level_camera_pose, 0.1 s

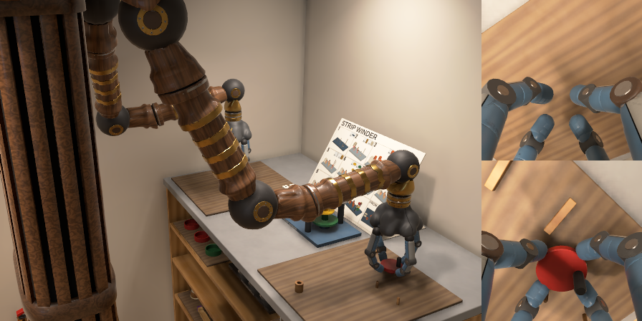R 399 776 1224, 0 100 0, 35 0 -94, 51, tips 0 -36 178, 36 0 178, 0 35 178, -35 0 178. L -31 718 1786, 0 100 0, -75 0 -66, 33, tips 0 26 178, 27 0 179, 0 -26 178, -27 0 179. Base. Camera 826, 0 36 93, 100 1 0
R600694556500600500535500406051t500500500i500500500m500500500r500500500 L492680696500600500425500434033t500500500i500500500m500500500r500500500 B500500500

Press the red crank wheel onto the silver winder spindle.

R597687563500600500529500404036t500512495i482500493m500481492r518500492 Li500500501r501500500
